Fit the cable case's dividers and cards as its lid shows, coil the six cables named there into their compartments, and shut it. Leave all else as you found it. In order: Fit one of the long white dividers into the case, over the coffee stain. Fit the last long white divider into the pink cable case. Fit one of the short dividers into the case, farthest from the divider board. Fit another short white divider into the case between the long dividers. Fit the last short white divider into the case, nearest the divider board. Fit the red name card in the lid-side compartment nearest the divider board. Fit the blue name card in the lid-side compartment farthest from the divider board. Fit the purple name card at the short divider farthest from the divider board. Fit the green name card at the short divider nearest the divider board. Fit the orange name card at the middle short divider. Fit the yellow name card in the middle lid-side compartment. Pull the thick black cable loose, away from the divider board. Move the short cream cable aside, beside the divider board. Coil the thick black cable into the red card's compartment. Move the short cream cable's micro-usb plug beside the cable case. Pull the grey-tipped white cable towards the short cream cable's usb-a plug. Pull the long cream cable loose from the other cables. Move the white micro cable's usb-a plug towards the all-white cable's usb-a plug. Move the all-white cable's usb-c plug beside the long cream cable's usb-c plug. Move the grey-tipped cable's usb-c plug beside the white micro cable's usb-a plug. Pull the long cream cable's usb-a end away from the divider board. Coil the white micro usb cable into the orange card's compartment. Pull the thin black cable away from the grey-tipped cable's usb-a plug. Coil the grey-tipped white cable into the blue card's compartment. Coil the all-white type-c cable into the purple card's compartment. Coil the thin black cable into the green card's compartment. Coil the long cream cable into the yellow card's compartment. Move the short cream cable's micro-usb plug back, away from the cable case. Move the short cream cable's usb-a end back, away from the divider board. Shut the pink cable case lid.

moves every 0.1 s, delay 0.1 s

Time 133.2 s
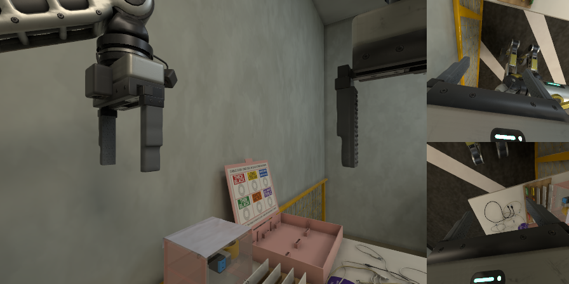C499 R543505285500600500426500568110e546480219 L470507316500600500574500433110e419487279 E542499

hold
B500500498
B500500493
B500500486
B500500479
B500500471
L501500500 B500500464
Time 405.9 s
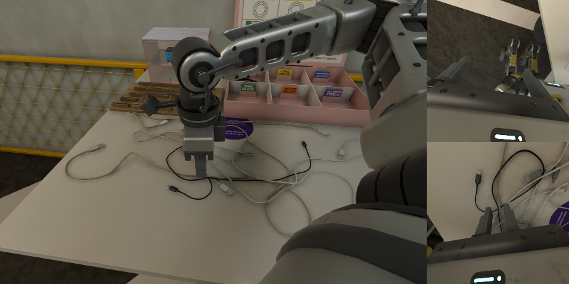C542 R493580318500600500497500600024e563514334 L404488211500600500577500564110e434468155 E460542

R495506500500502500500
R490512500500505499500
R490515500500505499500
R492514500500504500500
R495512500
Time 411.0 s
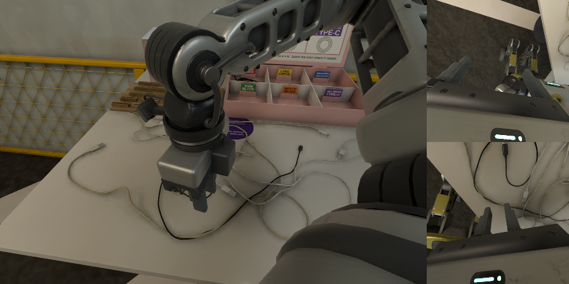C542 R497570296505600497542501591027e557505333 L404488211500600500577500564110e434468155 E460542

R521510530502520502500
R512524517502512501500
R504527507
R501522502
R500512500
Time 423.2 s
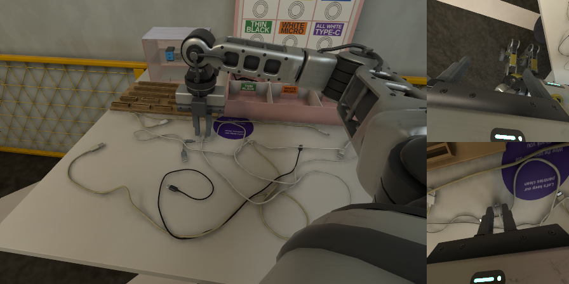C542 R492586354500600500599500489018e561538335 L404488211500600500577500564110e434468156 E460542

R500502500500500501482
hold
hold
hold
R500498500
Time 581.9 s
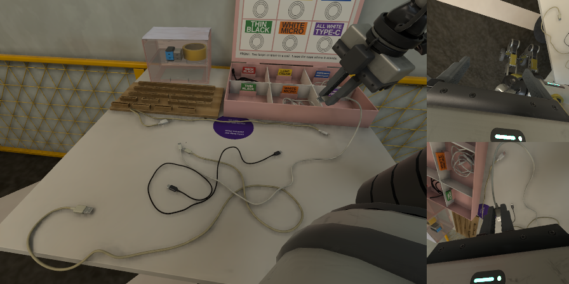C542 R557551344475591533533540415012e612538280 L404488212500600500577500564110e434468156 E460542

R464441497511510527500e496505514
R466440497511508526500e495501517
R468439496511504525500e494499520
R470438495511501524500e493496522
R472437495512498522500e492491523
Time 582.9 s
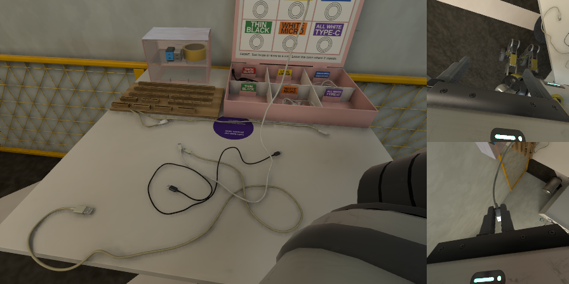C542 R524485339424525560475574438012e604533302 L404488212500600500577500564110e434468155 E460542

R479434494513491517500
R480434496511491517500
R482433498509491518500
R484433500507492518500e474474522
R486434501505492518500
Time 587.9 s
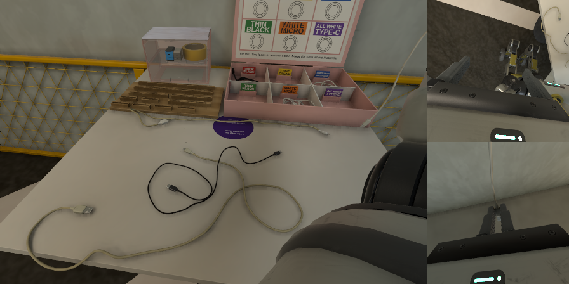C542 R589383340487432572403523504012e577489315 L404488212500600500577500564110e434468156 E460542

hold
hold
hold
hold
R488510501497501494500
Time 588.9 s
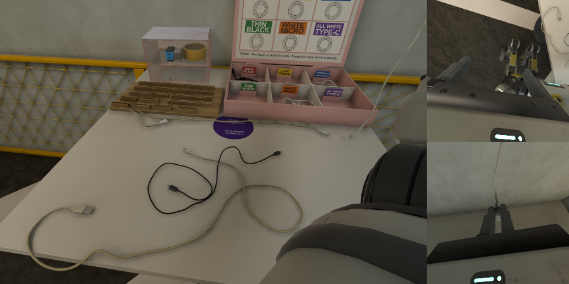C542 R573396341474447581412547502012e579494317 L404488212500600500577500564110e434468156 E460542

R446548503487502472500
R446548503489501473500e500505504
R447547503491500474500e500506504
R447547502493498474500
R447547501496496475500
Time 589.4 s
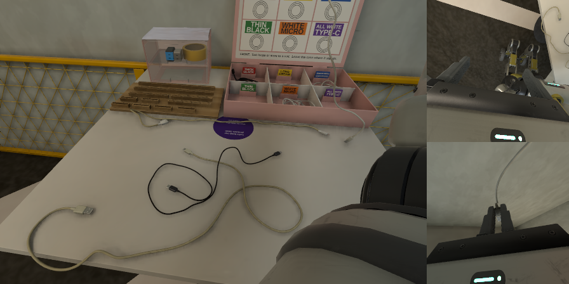C542 R545422343460482590445583492012e579498320 L404488212500600500577500564110e434468155 E460542

R447547502498495475500
R448546501499494475500
R447546501499493476500
R447546500499493477500
R448546500498493477500e487500507
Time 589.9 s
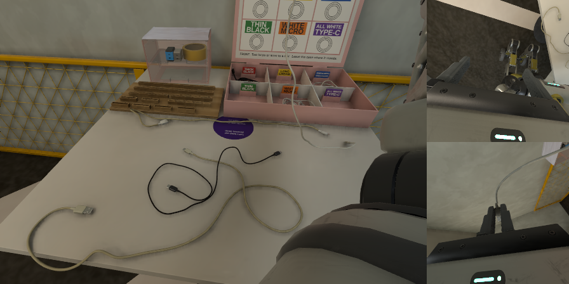C542 R517447344450507586488598485012e575502324 L404488212500600500577500564110e434468156 E460542

R449547500496492477500
R449547499495492479500
R449548499493492480500
R450548498491492481500
R450548498490492482500
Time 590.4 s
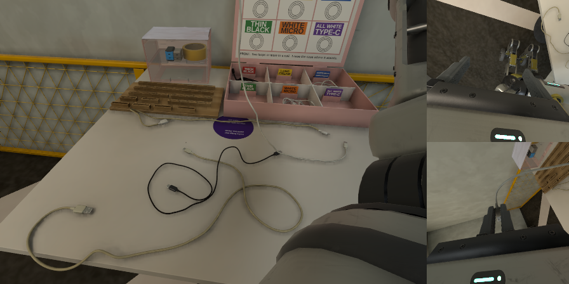C542 R489472344446534577530593480012e565501329 L404488212500600500577500564110e434468156 E460542

R451548497490492483500
R451549497490491483500e464499507
R451548497489491483500e462500505
R452548497489493485500
R453549497489494486500
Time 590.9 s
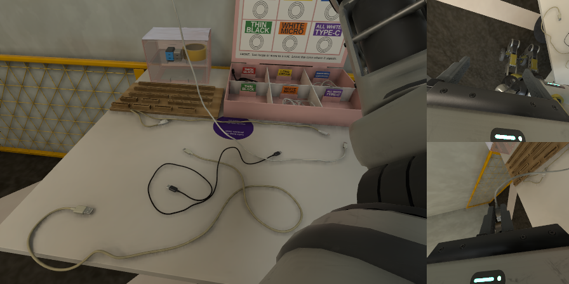C542 R463498342452564560562573471012e546500333 L404488212500600500577500564110e434468155 E460542

R453549498490495489500
R454549499490496491500
R455549500490498493500
R455549501489499495500
R455549501490500496500
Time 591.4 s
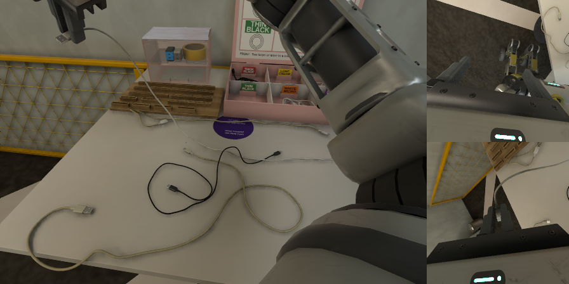C542 R438524341463583542577552464012e523507333 L404488212500600500577500564110e434468156 E460542

R456550501490500496500
R459552502490500496500
R464555503491500497500
R471559504492500497500
R479562505493501496500
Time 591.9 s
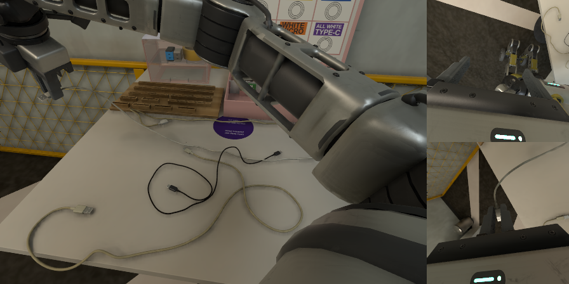C542 R416552342471592524581537455012e502518328 L404488212500600500577500564110e434468156 E460542

R486562506494501496500
R491558506495500497500
R495545505496500498500
R497530503498500498500
R499514501
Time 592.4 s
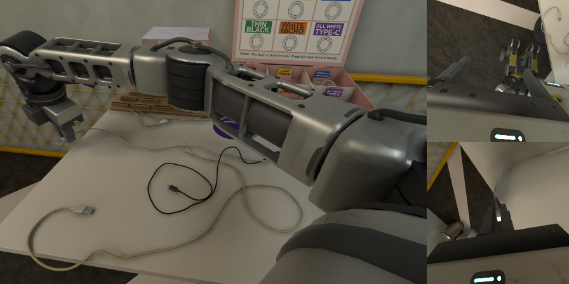C542 R409583344477596514583527451012e492532321 L404488212500600500577500564110e434468155 E460542

R500505500
hold
hold
R498496489498499498500
R496494478498494496500
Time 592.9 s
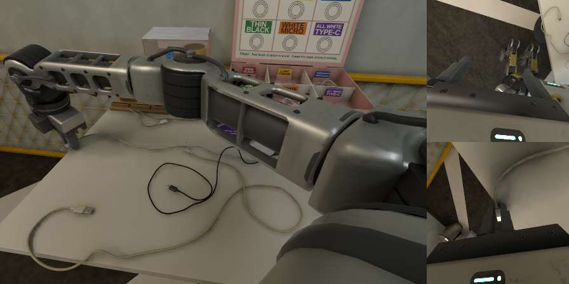C542 R408586344479597513584525451012e490534320 L404488212500600500577500564110e434468156 E460542

R499496475500477493500
R505501480503458490500
R510503483502448488500
R513503482501446488500
R517502482500446490500
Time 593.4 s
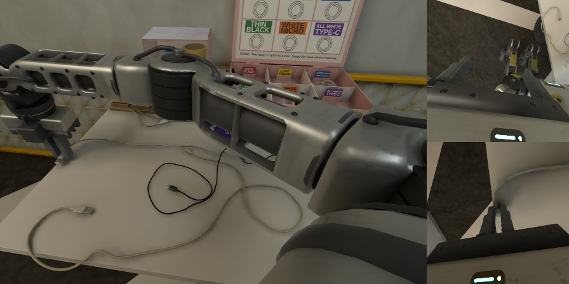C542 R410586333490599505599510510012e487533317 L404488212500600500577500564110e434468156 E460542

R520502483500445492500
R524501486500445494500
R527500487500445495500
R529500490500445497500
R530500493499444499500
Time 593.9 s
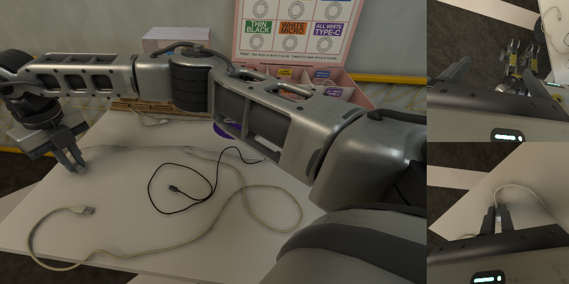C542 R422586325500600501545499589012e493533322 L404488212500600500577500564110e434468156 E460542

R532500497499444499500
R533500500500445500500
R531500504500445500500
R530500508500445499500
R527500512500444499500
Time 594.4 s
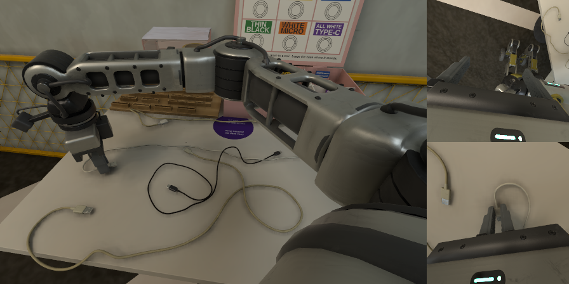C542 R439586325499600501447499585012e509533332 L404488212500600500577500564110e434468156 E460542

R525500514500444499500
R522500517500444499500
R519500519500445500500
R515501519500445500500
R511502519500444499500
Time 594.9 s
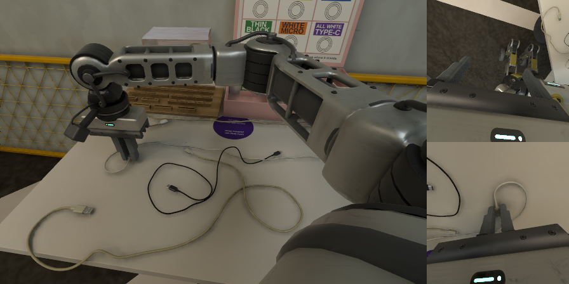C542 R451586333500600500400500500012e522533337 L404488212500600500577500564110e434468156 E460542

R507503518500444499500
R505503516500444500500
R502503513500445500500
R500503510501447500500
R498502507501457500500
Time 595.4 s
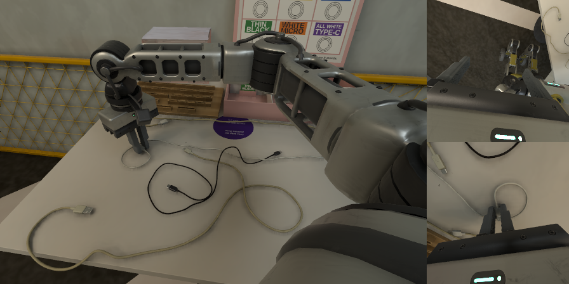C542 R454588341500600500446500416012e526533338 L404488212500600500577500564110e434468156 E460542

R498501505500469500500
R499501502500483500500
R500501500500494500500
hold
hold
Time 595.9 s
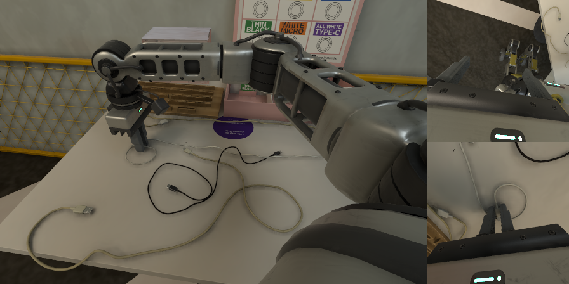C542 R453588343500600501482501402012e526533338 L404488212500600500577500564110e434468156 E460542

R500501499499500500510
R500501499500500500509
R499501500500500500500
hold
R500496500
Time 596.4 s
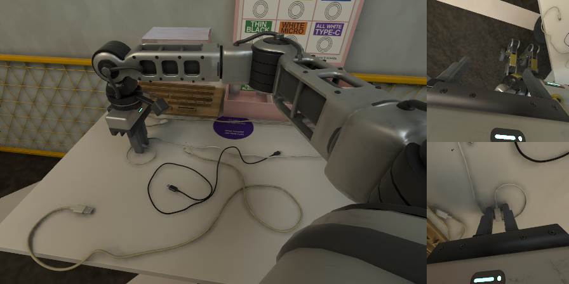C542 R453588343500600500482500402021e526533338 L404488212500600500577500564110e434468156 E460542

R500490500
R500485500500513500500
R500484500500535500500
R500487501500551500540
R499494501500557500540e499494500
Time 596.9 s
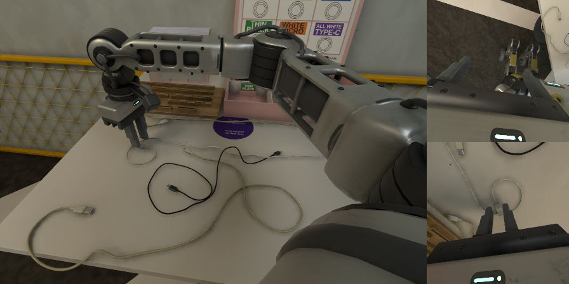C542 R453582343500600500452500412024e525531338 L404488212500600500577500564110e434468156 E460542

R498499501500558500531
R498500501500558500500
R499500501500559500500
R499500501500559500500
R499500501500558500500
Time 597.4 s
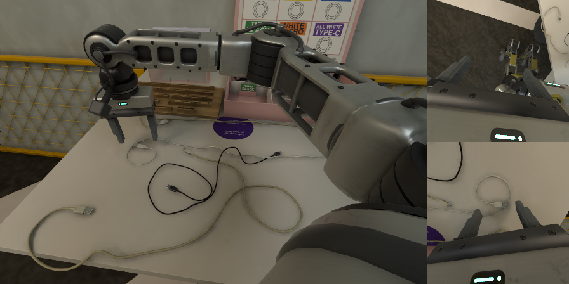C542 R453582344500600500400500500070e525530337 L404488212500600500577500564110e434468155 E460542

R499500501500558501500
R499500501500558501500
R499499500500558500500
R498499500500558500500
R498500501500558500500
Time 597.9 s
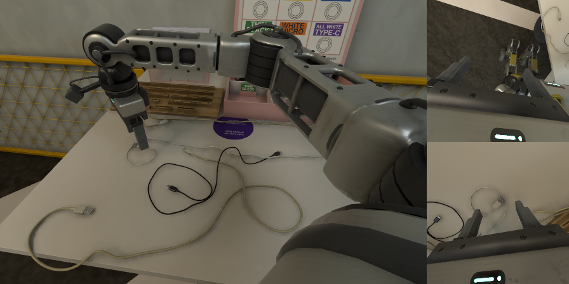C542 R452581344500600500451500587070e524530337 L404488212500600500577500564110e434468155 E460542

R499500501500558500500
R499500501500558500500e499497500
R498500501500558501500
R498500501500558501500
R499500501500558500500
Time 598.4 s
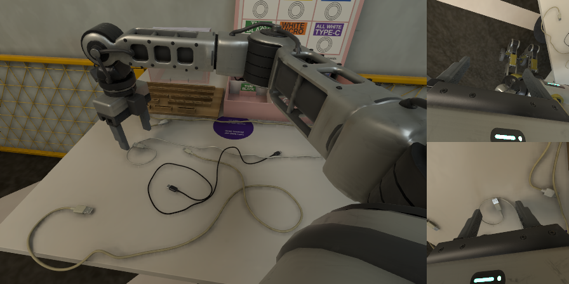C542 R451581344500600500552500585070e523530337 L404488211500600500577500564110e434468155 E460542

R499500500500558500500
R498499500500559500500
R499499501500559500500
R499500501500558500500
R499500501500558500500
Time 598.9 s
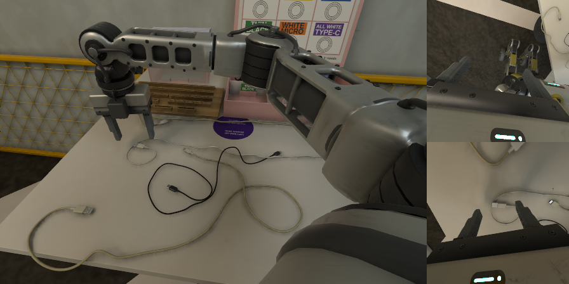C542 R451581345500600500600500496070e522530337 L404488212500600500577500564110e434468156 E460542

R498500501500558500500
R499500501500558500500
R499500501500558500500
R498500501500558501500
R498500501500545501500
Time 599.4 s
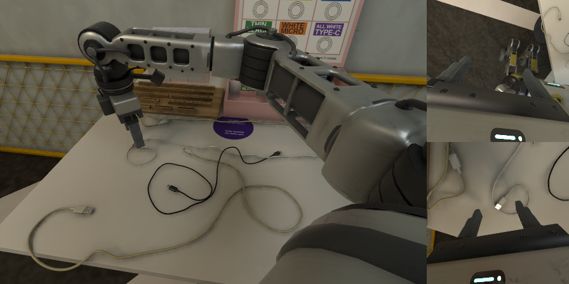C542 R450581345500600500545500411070e521531337 L404488212500600500577500564110e434468155 E460542

R499500500500523500500
hold
hold
hold
R506507500500500500481e506499502
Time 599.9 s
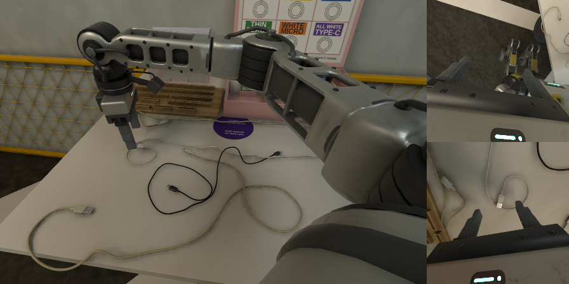C542 R449581345500600500516500401070e521531336 L404488212500600500577500564110e434468155 E460542

R511515500499500500500
R509518501
R503516500
R501510500
R501504500500500500460
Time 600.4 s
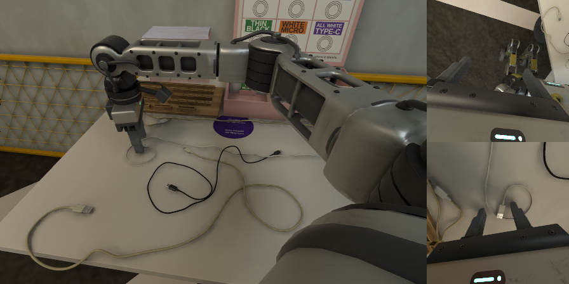C542 R453587345500600500516499401051e524533337 L404487212500600500577500564110e434468156 E460542

R500500500500500500460
R500500500500500500479
hold
hold
hold
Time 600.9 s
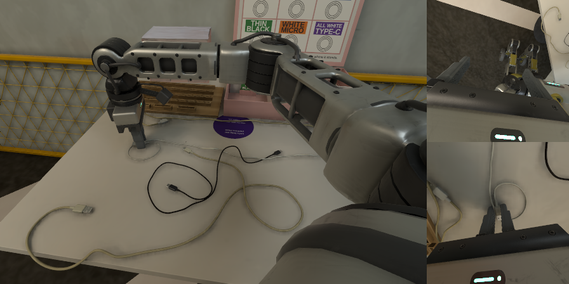C542 R453588345500600500516500401014e524533337 L404488212500600500577500564110e434468156 E460542

hold
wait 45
R497500500501498501500
R485499501502491502500
R469498501504483503500
R451497501507473504500
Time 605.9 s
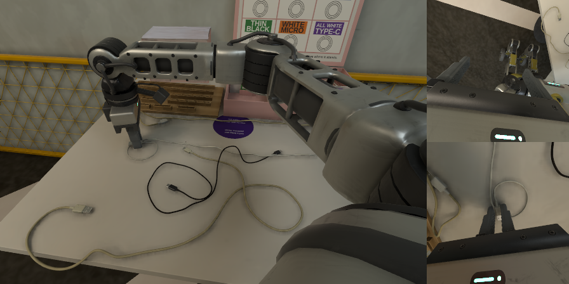C542 R448587346498600501524502403014e523533337 L404487212500600500577500564110e434468156 E460542

R438496501509465506500
R431495501510462507500
R433495501510460507500
R450496496509455503500
R470498491508449498500
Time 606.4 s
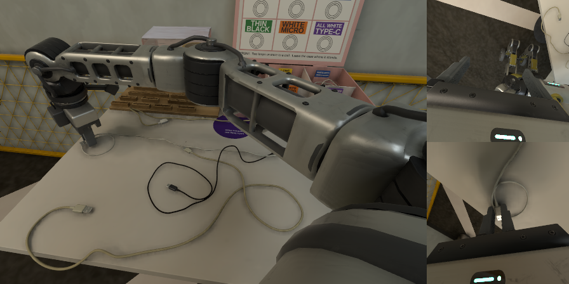C542 R417585346484598511577519439014e498532326 L404488212500600500577500564110e434468156 E460542

R491500487505446493500
R504501484503445490500
R513501482502445489500
R517500482500445489500
R521500484499444490500
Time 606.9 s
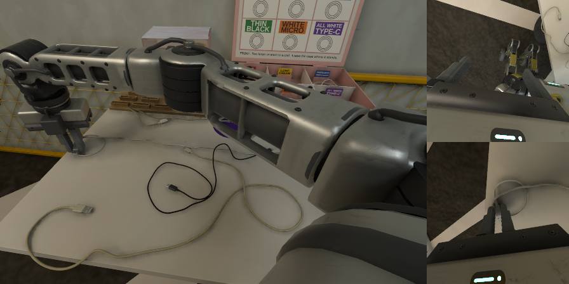C542 R416585338491600504594507533013e491531320 L404488212500600500577500564110e434468156 E460542

R524500485499444493500
R528500488500444496500
R530500491500444498500
R531500494500443499500
R531501498500443499500
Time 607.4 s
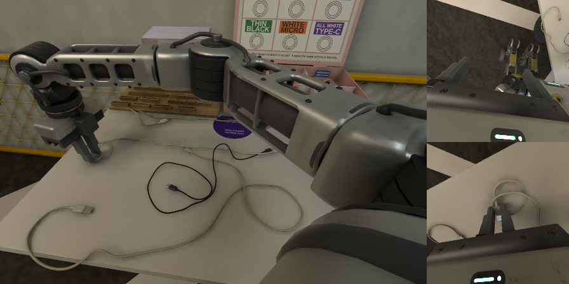C542 R429585332500600500520500598014e500531328 L404488212500600500577500564110e434468156 E460542

R531501502500444500500
R531500506499444500500
R529500510499443499500
R526500513500443499500
R523500516500443500500
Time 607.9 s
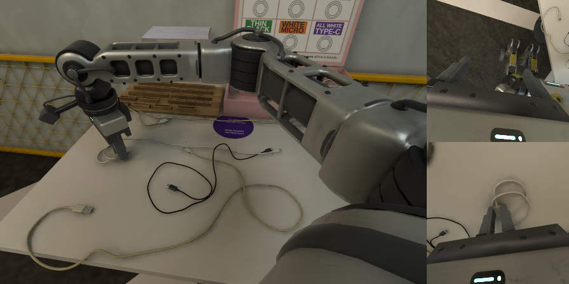C542 R445586334500600500426500567014e516531335 L404488212500600500577500564110e434468156 E460542

R520500518500443500500
R516501519500443500500
R512502519500444500500
R508502518500444500500
R504503516501443500500e502496501
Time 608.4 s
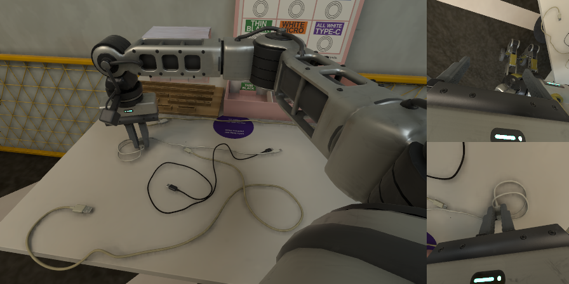C542 R454586344500600499404500471014e526531338 L404488212500600500577500564110e434468156 E460542

R502503514501443500500 Le500498499
R500502512500446500500
R498502508500456500500
R498503504500468500500
R499501502500483500500
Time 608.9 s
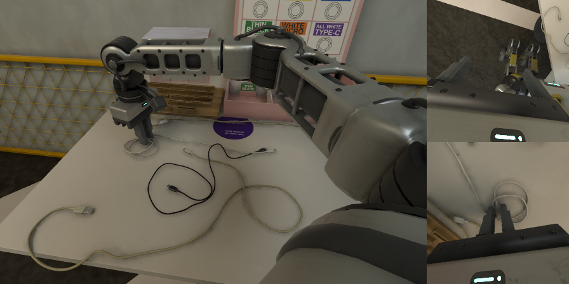C542 R455588350500600500464500407014e526531338 L404488212500600500577500564110e434468156 E460542

R500501501500494500500
hold
hold
R500501500500500500510
R500501500500500500509
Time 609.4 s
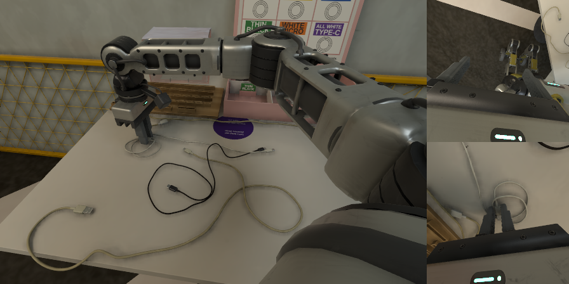C542 R455588350500600500474500404015e526531338 L404488211500600500577500564110e434468156 E460542

R500500500
R500494500
R500488500500502500500
R499484500500519500500
R499484500500541500540
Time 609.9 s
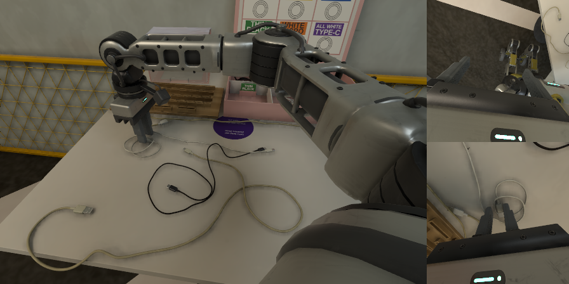C542 R455585350500600500470500405023e526530338 L404488212500600500577500564110e434468156 E460542

R500489500500555500540
R499496500500558500540
R499499501500558500511
R498500501500558500500
R499500501500558500500
